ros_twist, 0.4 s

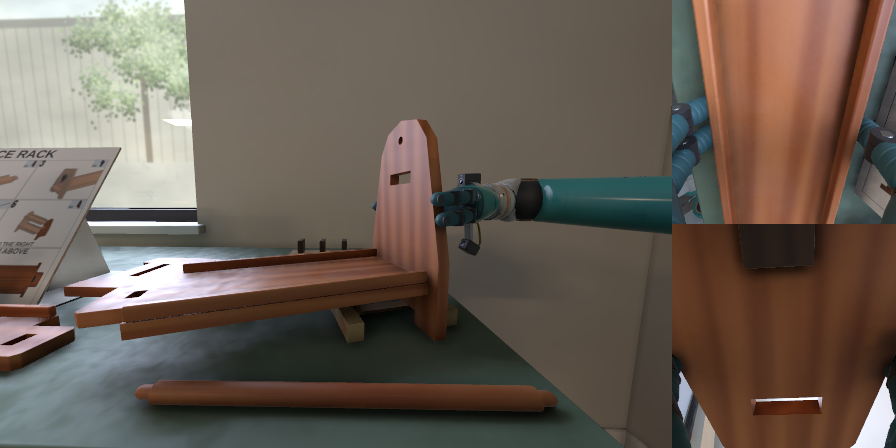R 487 -160 152, -12 99 -5, -99 -12 0, 126, tips 0 -80 142, 12 82 141, -12 77 144. L 481 454 24, 0 0 -100, 98 -18 0, 98, tips 0 59 145, 12 -56 146, -12 -57 147. Base. Head -9 6. Camera 179 -13 160, 98 -15 -10, -15 -99 0

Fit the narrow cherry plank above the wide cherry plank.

right_twist: {linear: {x: 0.000, y: 0.000, z: 0.000}, angular: {x: 0.00, y: 0.00, z: 0.00}}
right_gripper: {position: 0.126}
right_thumb: {thumb_x: 0.000, thumb_y: 0.000, thumb_z: 0.000}
right_index: {index_x: 0.000, index_y: 0.000, index_z: 0.000}
right_middle: {middle_x: 0.000, middle_y: 0.000, middle_z: 0.000}
left_twist: {linear: {x: 0.000, y: 0.000, z: 0.000}, angular: {x: 0.00, y: 0.00, z: 0.00}}
left_gripper: {position: 0.079}
left_thumb: {thumb_x: 0.000, thumb_y: -0.082, thumb_z: -0.003}
left_index: {index_x: 0.000, index_y: 0.059, index_z: -0.002}
left_middle: {middle_x: 0.000, middle_y: 0.060, middle_z: -0.002}
cmd_vel: {linear: {x: 0.000, y: 0.000}, angular: {z: 0.000}}
head: {pan: 0.00, tilt: 0.00}
